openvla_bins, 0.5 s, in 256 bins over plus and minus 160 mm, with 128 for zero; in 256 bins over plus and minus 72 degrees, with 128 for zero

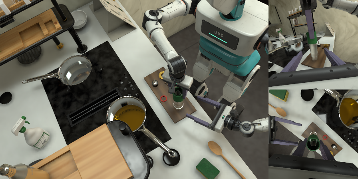R 217 20 1215, 17 46 87, -86 -36 36, 55. L 300 87 1234, -77 -35 53, 55 -78 30, 100. Base. Camera 1281, -17 -46 -87

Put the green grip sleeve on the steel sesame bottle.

138 153 177 128 128 128 89 128 128 128 128 128 128 199 128 128 128
